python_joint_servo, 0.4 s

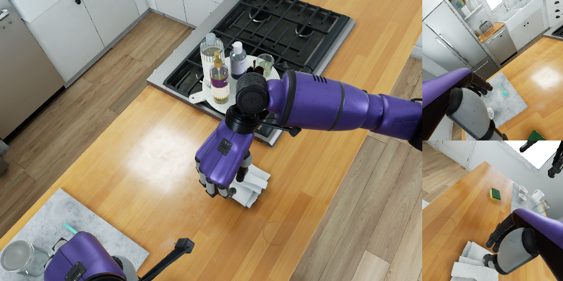R joints 64 27 -52 65 82 -83 -54, 868 -258 87, -3 -12 -99, 15 98 -12, 21, tips 27 58 218, 36 105 219, 7 105 219, -22 105 213, -48 107 191. L joints 65 12 -38 88 26 -102 38, 907 142 312, 0 0 -100, -100 0 0, 168, tips 26 18 216, 37 -182 218, 7 -183 219, -22 -184 213, -49 -181 180. Torso joints 606. Camera 615 90 1060, 35 -38 -85, -82 -57 -9
right.servo_j([1.113, 0.473, -0.909, 1.138, 1.431, -1.440, -0.937])
right.gripper.move(0.021)
right.move_thumb(0.027, 0.058, 0.218)
right.move_index(0.036, 0.105, 0.219)
right.move_middle(0.007, 0.105, 0.219)
right.move_ring(-0.022, 0.105, 0.213)
right.move_little(-0.048, 0.107, 0.191)
left.servo_j([1.131, 0.212, -0.672, 1.541, 0.448, -1.777, 0.662])
left.gripper.move(0.168)
left.move_thumb(0.026, 0.018, 0.216)
left.move_index(0.037, -0.182, 0.218)
left.move_middle(0.007, -0.183, 0.219)
left.move_ring(-0.022, -0.184, 0.213)
left.move_little(-0.049, -0.181, 0.180)
torso.move(0.606)

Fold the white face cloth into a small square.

right.servo_j([1.098, 0.476, -0.907, 1.152, 1.421, -1.419, -0.943])
right.gripper.move(0.006)
right.move_thumb(0.027, 0.066, 0.218)
right.move_index(0.036, 0.097, 0.219)
right.move_middle(0.007, 0.097, 0.219)
right.move_ring(-0.022, 0.095, 0.213)
right.move_little(-0.048, 0.097, 0.192)
left.servo_j([1.131, 0.212, -0.672, 1.539, 0.449, -1.778, 0.661])
